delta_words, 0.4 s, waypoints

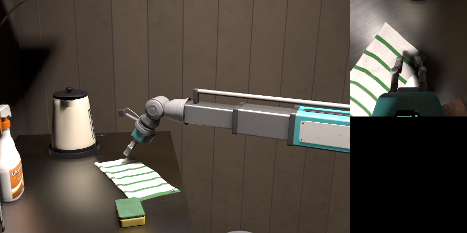R -154 531 1319, -52 84 18, 34 0 94, 24. Camera 1486, 0 30 96, 100 0 0

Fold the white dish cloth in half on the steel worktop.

R right 28 up 13 away 14 tipaway 7 ccw 2 tipleft 5 open 23
